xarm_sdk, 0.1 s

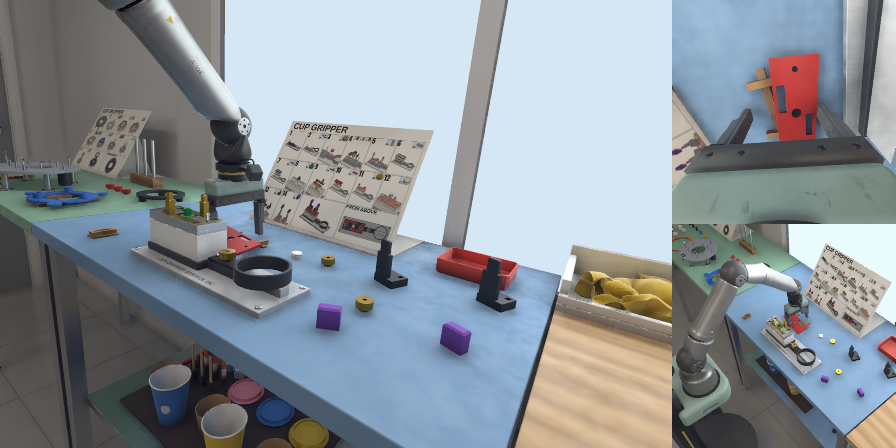R 597 17 18, 8 -1 -100, -99 14 -8, 93. Base. Camera 116 -573 246, 79 56 -25, 59 -80 8
arm.set_servo_cartesian([597.4, 17.3, 18.4, -175.1, 0.0, -98.2])
arm.set_gripper_position(720)
base.move(0.0, 0.0, 0.0)

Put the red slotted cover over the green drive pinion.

arm.set_servo_cartesian([600.2, 17.1, 17.4, -175.1, 0.1, -98.2])
arm.set_gripper_position(664)
